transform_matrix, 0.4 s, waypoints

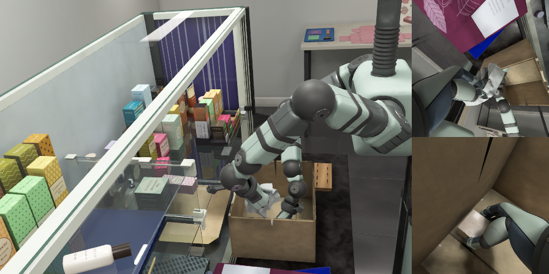R 350 85 38, -26 41 -88, 97 11 -23, 50, tips 13 7 105, 18 70 105, 3 70 105, -10 69 102. L 415 226 357, 4 -93 -36, 55 -28 79, 0, tips 7 -40 102, 18 -38 104, 3 -47 109, -10 -38 103. Base. Camera 269 1230 1093, 24 -85 -46, -97 -21 -11
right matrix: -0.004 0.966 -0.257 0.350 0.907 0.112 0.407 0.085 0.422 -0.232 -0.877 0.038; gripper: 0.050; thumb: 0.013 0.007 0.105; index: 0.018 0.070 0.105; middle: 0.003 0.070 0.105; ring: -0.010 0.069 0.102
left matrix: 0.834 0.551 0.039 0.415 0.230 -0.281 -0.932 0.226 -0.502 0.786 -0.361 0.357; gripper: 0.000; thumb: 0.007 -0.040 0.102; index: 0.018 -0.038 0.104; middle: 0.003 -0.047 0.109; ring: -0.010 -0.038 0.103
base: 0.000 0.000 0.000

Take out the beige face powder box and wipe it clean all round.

right matrix: -0.004 0.966 -0.258 0.350 0.907 0.112 0.407 0.084 0.422 -0.232 -0.876 0.041; gripper: 0.032; thumb: 0.014 0.029 0.101; index: 0.017 0.059 0.104; middle: 0.003 0.065 0.104; ring: -0.010 0.067 0.102
left matrix: 0.833 0.551 0.039 0.415 0.230 -0.282 -0.931 0.226 -0.502 0.785 -0.362 0.357; thumb: 0.016 -0.064 0.089; index: 0.015 -0.024 0.096; middle: 0.004 -0.029 0.099; ring: -0.010 -0.038 0.102
